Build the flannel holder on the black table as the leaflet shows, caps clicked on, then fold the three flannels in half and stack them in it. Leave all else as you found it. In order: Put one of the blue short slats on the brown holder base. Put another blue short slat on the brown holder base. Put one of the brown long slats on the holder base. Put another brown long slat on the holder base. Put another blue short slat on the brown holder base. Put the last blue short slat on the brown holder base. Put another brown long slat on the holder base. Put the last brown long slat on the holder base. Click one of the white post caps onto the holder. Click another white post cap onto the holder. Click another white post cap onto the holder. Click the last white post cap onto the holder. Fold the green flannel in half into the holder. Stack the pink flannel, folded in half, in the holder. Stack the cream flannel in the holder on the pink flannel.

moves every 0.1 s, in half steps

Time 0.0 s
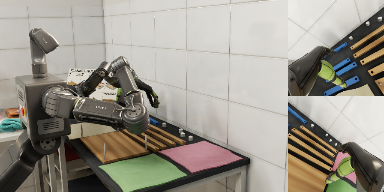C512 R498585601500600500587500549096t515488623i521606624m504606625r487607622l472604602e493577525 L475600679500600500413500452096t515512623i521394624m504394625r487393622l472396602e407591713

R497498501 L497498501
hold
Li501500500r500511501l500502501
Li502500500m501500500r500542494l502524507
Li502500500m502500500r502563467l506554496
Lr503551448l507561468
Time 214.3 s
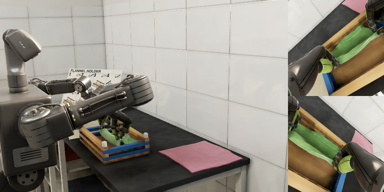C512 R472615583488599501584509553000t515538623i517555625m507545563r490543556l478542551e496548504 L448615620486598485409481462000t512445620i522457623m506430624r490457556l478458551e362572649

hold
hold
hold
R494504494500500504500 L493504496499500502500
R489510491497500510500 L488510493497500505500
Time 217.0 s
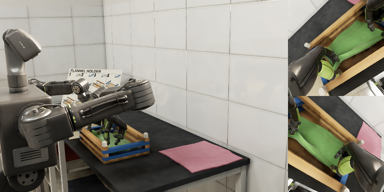C512 R466617579475597494582524552012t515528624i515566625m506544572r490540564l478539558e497552504 L441617617478596480411472463025t515474624i524435625m506434626r490460566l478461559e360572649

R511462504504500493500t500501500r500500502l501500501 L511464504504500493500t500497500i499496500
R517456506505500491500m500500502r500500502 L515456507506500490500t500498500l501500500
R519452507506500490500 L516454508507500488500
R518452509506500490500l500500501 L517454506507500488500i500497501m500503499
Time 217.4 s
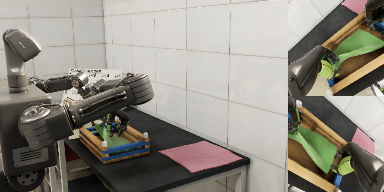C512 R469608581482598498583517553011t515528624i515566625m506543574r490540566l479539559e496547503 L445608619485598484410480462023t515472624i523434625m507433626r490460566l479460559e361570649

R518450509507500488500 L519454507507500488500m500504499
R515456507504500489500 L516456508507500488500
R508472502 L510472503i501498501
R501490498501500498500 L503488499m500504499
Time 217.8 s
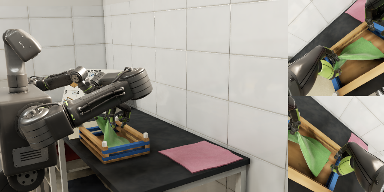C512 R472601583487599501584510553011t515528624i515565625m506543574r490540566l479539560e495542502 L448602621492599488409488462023t515472624i524433626m506435626r490460566l479460559e362569649

R499498497 Li500499500
hold
Lm500501499
Li500501500
Lm500500499
Lm500499500
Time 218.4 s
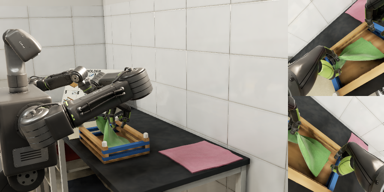C512 R472601583487599501584510553011t515528624i515565625m506543574r490540566l479539560e495542502 L448601621492599488409487462022t515472624i524434626m506437624r490460566l479460559e362569649

hold
Li500501500
R500500500499494497500t500492500i500508500 Lm500498501
R501504505498484492500
R502508508497476486500
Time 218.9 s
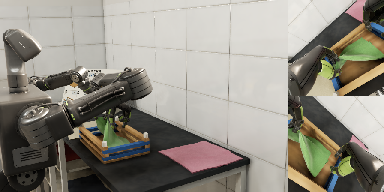C512 R473602584492600499580508559021t515522624i515572625m506543574r490540566l479539560e495542503 L448601621491599488409487462022t515472624i524434626m506436625r490460566l479460559e362569649

R501510510495474485500 Li499502499m500498500
R501510510494474487500
R504508509496474488500
R502508508497474486500 Lm500498501
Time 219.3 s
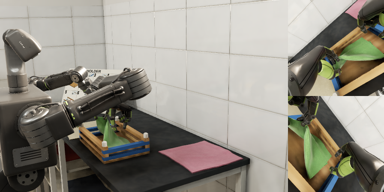C512 R474604587502600494567503574023t515521624i515573625m506543574r490540566l479539560e494542504 L448601621491599488409487461022t515472624i524434625m506435625r490460566l479460559e362569649

R502508508497474486500 Li500502500
R501510510497474486500
R501510510497474486500
R501508510494474487500 Lm501498500
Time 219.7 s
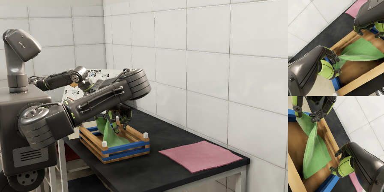C512 R474607589514599493552499586023t515521624i515573625m506543574r490540566l479539560e494543506 L448601621491599488409487462022t515472624i524435626m506434625r490460566l479460559e362569649

R502508508496474488500
R502508508497472486500
R502510508497474486500
R502510508496474488500
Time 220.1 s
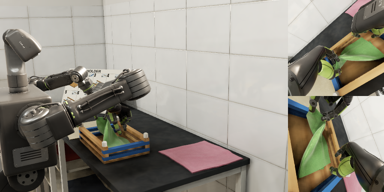C512 R476609592526596493533498594023t515521624i515573625m506543574r490540566l479539560e494543507 L448601621492599488409487462023t515472624i524435626m507434625r490460566l479460559e362569649

R502510508494474487500
R502508508495474485500 Lm500500501
R502508508497474486500 Li499501499
R502510508496474488500
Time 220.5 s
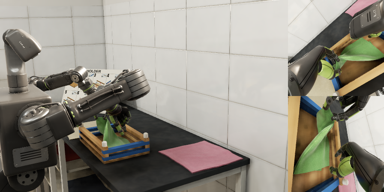C512 R477612594536593495514500599023t515521624i515573625m506543574r490540566l479539560e493544508 L448601621492599488409487462022t515472624i524435625m506434626r490460566l479460559e362569649

R502510508496474488500
R503516507497480489500
R506528506
R508536507
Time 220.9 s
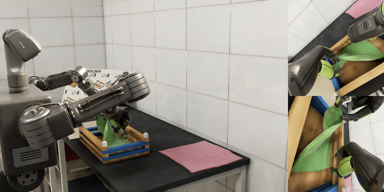C512 R478617596542591498502501600023t515521624i515573625m506543574r490540566l479539560e493546509 L448601621492599488409487462022t515472624i523435625m506434626r490460566l479460559e362569649

R508538507 Li499501500m500499500
R505532503
R502522501 Li500501501
R501516498
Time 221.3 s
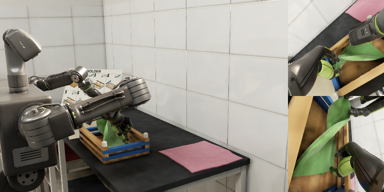C512 R479623598542591498502501600023t515521624i515573625m506543574r490540566l479539560e494551511 L448601621491599488409487462022t515472624i523435626m506434626r490460566l479460559e362569649

R501516498
R499512497 Lm500500499
hold
R499498497500498500500 Li500500499
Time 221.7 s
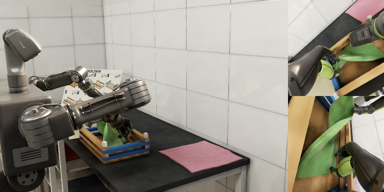C512 R479626598542591498502501600023t515521624i515573625m506543574r490540566l479539560e494553512 L448601621492599488409487462022t515472624i524436626m506434625r490460566l479460559e362569649

R499498497
hold
Ri499500500 Lm500501501
R499500497
R499504497
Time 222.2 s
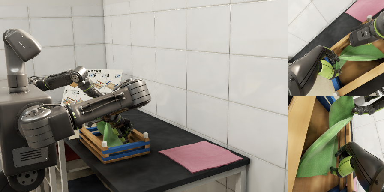C512 R479626598542591498502501600023t515521624i515574625m506543574r490540566l479539560e494553512 L448601621492599488409487462022t515472624i524435625m506435626r490460566l479460559e362569649

R499506497 Li500499500
Lm501500500
Rt501499501
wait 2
Rt501505500i501495500
Rt501506500 Li499499501m500501499
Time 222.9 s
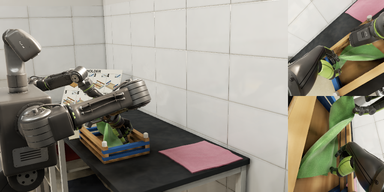C512 R479626598542591498502501600022t514521625i515573625m506543574r490540566l479539560e494553512 L448601621492599488409487462022t515472624i524435625m507434626r490460566l479460559e362569649

Rt501506500
Rt501506500i500495500
Rt501506500i500495500
Rt501506500i500495500
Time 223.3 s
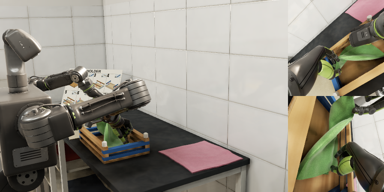C512 R479626598542591498502501600015t513526625i515569626m506543574r490540566l479539560e494553512 L448601621492599488409487462023t515472624i523434626m507434625r490460566l479460559e362569649

Rt502506500i501494500 Lm500501499
Rt502506500i501494500
Rt502507500i501493500 Li501500500
Rt502507499i501493499 Lm500501500
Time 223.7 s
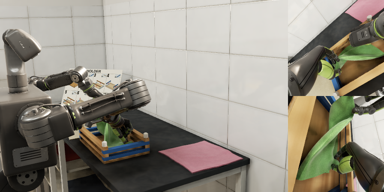C512 R479626598542591499502501600007t514532625i515564626m506543574r490540566l479539560e494553512 L448601621492599488409487462023t515472624i523434626m506434625r490460566l479460559e362569649

Rt502507499i501492499
Rt501507499i500493499
Ri500495500
Rt501505500i501495500 Li500500499
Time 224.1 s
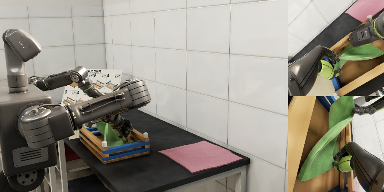C512 R479626598542591499502501600000t514538625i516558626m506543574r490540566l479539560e494553512 L448601621492599488409487462022t515472624i524435626m506435625r490460566l479460559e362569649

Rt501505500i501494500 Li499500499
Rt501507500i501493499
Rt501508499i500497499
Rt502507498i502492498
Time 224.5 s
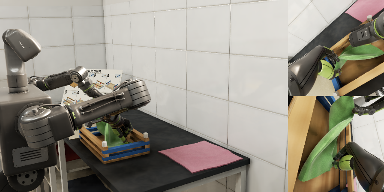C512 R479626598542591499502501600000t513539626i516557627m506543574r490540566l479539560e494553512 L448601621492599488409488462022t515472624i523435625m506435625r490460566l479460559e362569649

Rt502512496i502486496m500500498r500500498l500500498
Rt503515494i503482494m500500497r500500497
Ri503483494m500500497l501500497 Li500500501
Rt503520493i504481493m500500497r500500497
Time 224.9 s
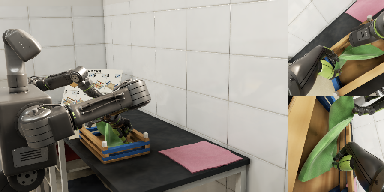C512 R479626598542591499502501600000t514538626i516555626m506543572r490540563l479539558e494553512 L448601621492599488409487462022t515472624i523435625m506435625r490460566l479460559e362569649

Rt504527489i505474489m500500497r500500497l501501498
Rt502528489i501474488m500500497l500500498
R496506495t501528488m500500497r500500497l500500498
R502496497i503475488m500500497l500500498
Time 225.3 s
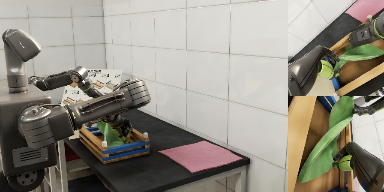C512 R479626598542591499502501600000t512539625i517553626m506544568r490540560l479540555e494553512 L448601621492599488409488462022t515472624i524435626m506435625r490460566l479460559e362569649

R503488495m500500497r500501497l500501498
R502482492m500500497l500501498
R500476488m500500497r500501498l500501498
R500476488m500501498r500501499l500501498
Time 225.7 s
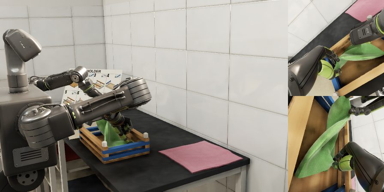C512 R479623596542591498502501600000t511539625i516554626m506544564r490541557l478541552e494551510 L448601621491599488409487462022t515472624i524435626m506435625r490460566l479460559e362569649

R500484493r500501499 Lm500500501
Rm500501499r499501499
R499498497r499501499 Li501500499
Rr500502499
Lm500500499
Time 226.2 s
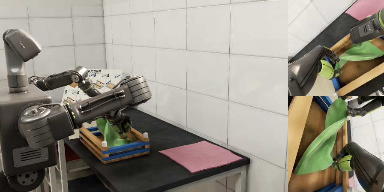C512 R479621596542591498502501600000t511539625i516554626m506545563r490542556l478542551e494549509 L448601621492599488409487462022t515472624i524435625m506435626r490460566l479460559e362569649

hold
Li499499500
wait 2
Li500500501
L499498497500502500500
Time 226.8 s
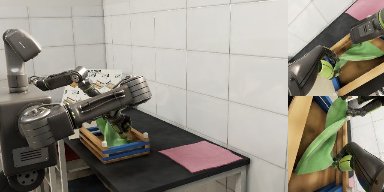C512 R479621596542591498502501600000t511539625i516554626m506545563r490543556l478542551e494549509 L448601621491599488408487462023t515472624i524434625m506434625r490460566l479460559e362569649

R501498494 L498504496501514503500
R502498492 L495512497503526507500e495496501
R503498490 L493514496505532508500
R503496490 L493512496505534508500
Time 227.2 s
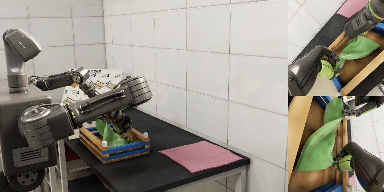C512 R480621595542591498502501600000t511539625i516554626m506545563r490543556l478542551e495549508 L447604621485599492403484480023t515472624i524434626m506435625r490460566l479460559e362569649

R503496490 L494514494504534509500
R501498491 L494514494504532509500
R501498491 L493516496505532510500
R503496490 L493516496505534510500
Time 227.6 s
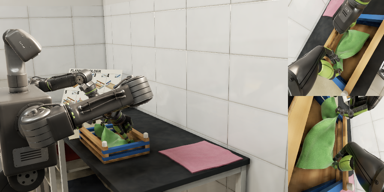C512 R481621593542591498502501600000t511539625i516554626m506545563r490543556l478542551e495549507 L445608621477597500403477503023t515472624i524434626m506435625r490460566l479460559e364570649

R503496490 L494514494504534509500
R503498490 L492512493504532509500
R502498492 L491514495504532509500
R502496492 L491516495505534508500
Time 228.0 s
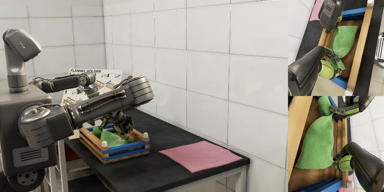C512 R482621592542591498502501600000t511539625i516554626m506545563r490543556l478542551e496549505 L444611620471595510409470527023t515472624i524434626m506435625r490460566l479460559e366571649

R501496491 L491514495505532508500
R502496489 L491514495504532509500
R503498490 L493514496504532509500
R503498490 L491514495504532509500
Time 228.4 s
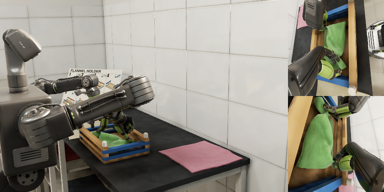C512 R482621590542591498502501600000t511539625i516554626m506545563r490543556l478542551e497548504 L442615620469593520420463547022t515472624i524434626m506435625r490460566l479460559e369572649

R503498490 L491514495505532510500
R502496492 L491514495505530508500
R500498493 L496508495502520504500
hold
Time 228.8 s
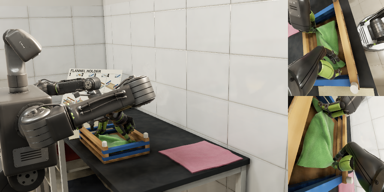C512 R483621589542591498502501600000t511539625i516554626m506545563r490543556l478542551e497548502 L441618620469591528431458560022t515472624i524434626m506435625r490460566l479460559e372573649

R499498497
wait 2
Lt500504501i500495501m500503498
Lt500516502i498481502m499515486
Lt500530501i496470501m499523467
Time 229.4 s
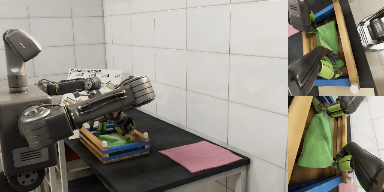C512 R483621589542591498502501600000t511539625i516554626m506545563r490543556l478542551e497548502 L441618620469591527431458560033t515481626i523422628m506446616r490460566l479460559e372573649

Lt501532498i493468497m500518460
Lt500525497i494479496m501507469
Li495490497
Lm500500494
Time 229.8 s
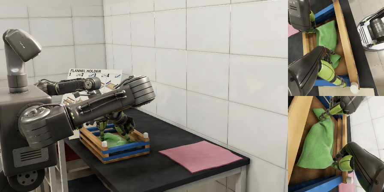C512 R483621589542591498502501600000t511539625i516554626m506545563r490543556l478542551e497548502 L441617620469591527431458559070t515511623i516395624m506458578r490460566l479460559e372573649

Lm500499496
hold
Lm500499498
hold
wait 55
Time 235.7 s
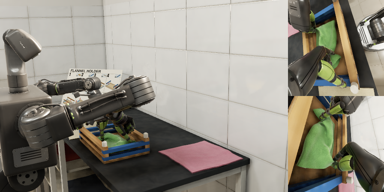C512 R483621589542591498502501600000t511539625i516554626m506545563r490543556l478542551e497548502 L441617620469591527431458559071t515512623i515396624m506457575r490460566l479460559e372573649

R498498499 L507476500t500490501i500505501
R499500502 L516458500t500484501i500512501e518480501
R498500503e497500510 L523468500502504489500t500485501i500512501
R498498503e497496510 L525490501502506478500t500488500i500507499
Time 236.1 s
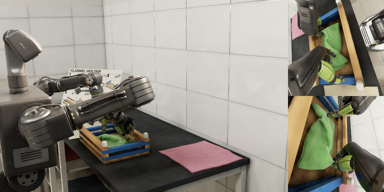C512 R483621590542591498502501600000t511539625i516554626m506545563r490543556l478542551e497549503 L445612620474592529430462560048t515496624i515410626m506457575r490460566l479460559e374570650

R497498505 L524502503503508472500t500487500i500508499
R496502502 L523506505503508472500t500487500i500509500
R496500502 L526502504503508472500t500495500i500511500
R499500502 L527502505503508472500t500497500i500505500
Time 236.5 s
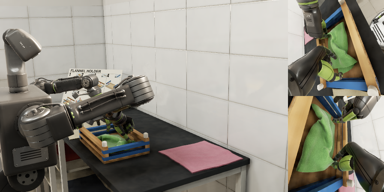C512 R482621591542591498502501600000t511539625i516554626m506545563r490543556l478542551e496548505 L451613622496595532427475564031t515485624i515420626m506457575r490460566l479460559e369571649

R499500502 L526502504503510472500t500498500i500505500
R498500503 L524502503501510471500i500504500
L526502504501508471500t500499500
L526504504503508472500t501490498i501511498m500500498r500500498l500500499
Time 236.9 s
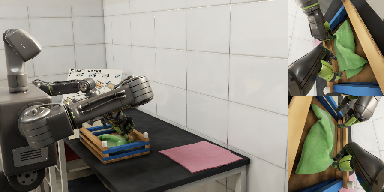C512 R482622592542591498502501600000t511539625i516554626m506545563r490543556l478542551e496549505 L458614624518593533428490568027t515483624i515425626m506457574r490460566l479460559e364573649

L526506504503508472500t500499500i500501500m500499500r499500500l500501500
L526506504502508473500r500500501
L520514502500504484500m500500501r500500501l500500501
L514524499
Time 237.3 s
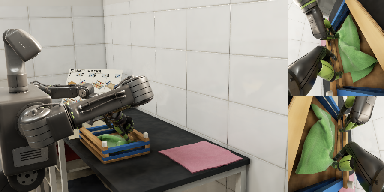C512 R482622592542591498502501600000t511539625i516554626m506545563r490543556l478542551e496549505 L464617625533588533430499571026t515481624i515425626m506456574r490460566l479461559e361575648

L513528498
L513526498
L507520500
L501516498
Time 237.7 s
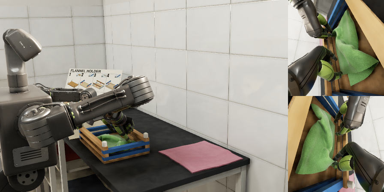C512 R482622592542591498502501600000t511539625i516554626m506545563r490543556l478542551e496549505 L466623625533589533430499571026t515482624i515425626m506457574r490460566l479461560e363577649

L499514497
L498514496
L497510498
L498502499
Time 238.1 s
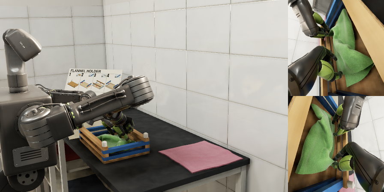C512 R482622592542591498502501600000t511539625i516554626m506545563r490543556l478542551e496549505 L466626625533588533430499571026t515482624i515425626m506457574r490460566l479461560e363578648

hold
hold
L499502497
L499508497
hold
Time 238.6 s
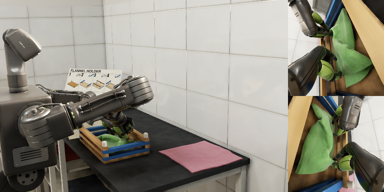C512 R482622592542591498502501600000t511539625i516554626m506545563r490543556l478542551e496549505 L466626625533588533430500571026t514482624i515426626m506457574r490460566l479461560e363579648

Li500499500
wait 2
Lt501494500i500505500
hold
Li500505500
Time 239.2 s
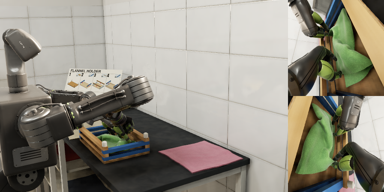C512 R482622592542591498502501600000t511539625i516554626m506545563r490543556l478542551e496549505 L466626625533588533430500571022t514479624i515427626m506457574r490460566l479461560e363579648

Lt500495500i500506500
Li500506500
Lt501495500i501507500
Lt501495500i501507500
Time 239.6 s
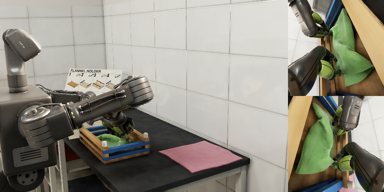C512 R482622592542591498502501600000t511539625i516554626m506545563r490543556l478542551e496549505 L466626625533588533430500571015t514474624i515432626m506457574r490460566l479461560e363579648

L498504499t501495500i501508500
Lt501495500i501508499
Lt501495500i501509499
Lt500495500i501508499
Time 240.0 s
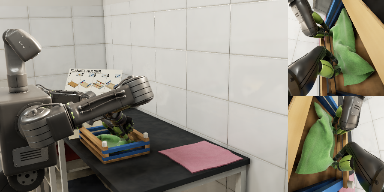C512 R482622592542591498502501600000t511539625i516554626m506545563r490543556l478542551e496549505 L466626625534588533430500571007t514469625i515439626m506457574r490460566l479461560e363579648

Lt501495500i501507500
Lt501495500i501507500
Lt501494499i501507499
Lt500494500i501509498
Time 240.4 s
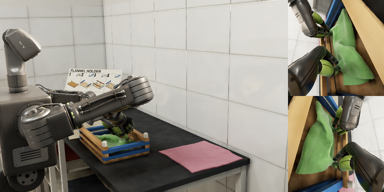C512 R482622592542591498502501600000t511539625i516554626m506545563r490543556l478542551e496549505 L466626625534588533430500571000t515464625i516444627m506457574r490460566l479461560e363579648

Lt500494500i501509498
Lt501494500i501504499
Lt501495498i501506498
Lt501490497i502511497m500500499r500500499l500500499
Lt502486495i503517494m500500497r500500497l500500497
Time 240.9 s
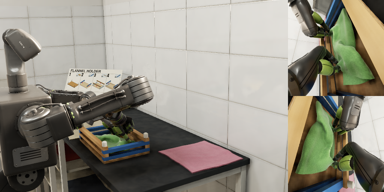C512 R482622592542591498502501600000t511539625i516554626m506545563r490543556l478542551e496549506 L466626625533588533430500571000t514462625i516445627m506457574r490460566l479461559e363579648

Lt503478492i505524491
Lt503474489i505527488m500500497r500500497l501499497
L498500499i505527488m500500497r500500497l501499498
L497494501t503473489m500500497r500500497l501499498
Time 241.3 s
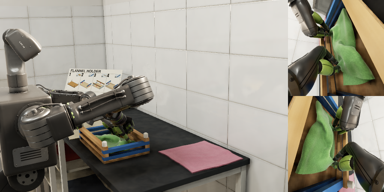C512 R482622592542591498502501600000t511539625i516554626m506545563r490543556l478542551e496549505 L466626625533588533430500571000t515463625i516447626m506457570r490460562l479460556e363579648

L496488500m500500497r500500497l500500498
L496482500m500500497r500500497l500500498
L497478498m500500497l500500498
L496478500m500500497r500499498l500499498
